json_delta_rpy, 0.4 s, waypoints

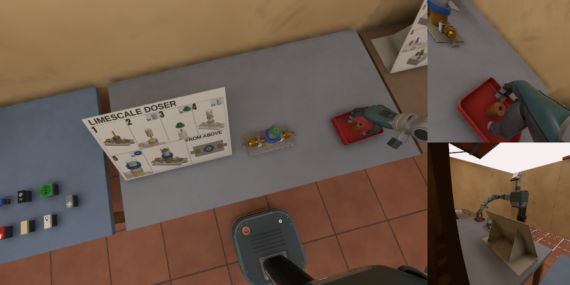R 470 -364 36, 0 0 -100, 94 33 0, 53, tips 15 13 125, 24 81 125, 7 81 126, -10 41 65, -22 39 59. Base. Camera 329 243 832, 27 -6 -96, -25 -97 -1

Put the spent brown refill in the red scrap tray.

{"arm": {"position": {"x": 0.3, "y": 0.1, "z": 14.8}, "grip": 0.56, "thumb": {"thumb_x": 0.1, "thumb_y": -0.3, "thumb_z": 0.0}, "index": {"index_x": 0.0, "index_y": 0.4, "index_z": 0.0}, "middle": {"middle_x": 0.0, "middle_y": 0.1, "middle_z": 0.0}, "ring": {"ring_x": 0.0, "ring_y": -0.8, "ring_z": 0.3}, "little": {"little_x": 0.3, "little_y": -0.1, "little_z": -0.5}}}
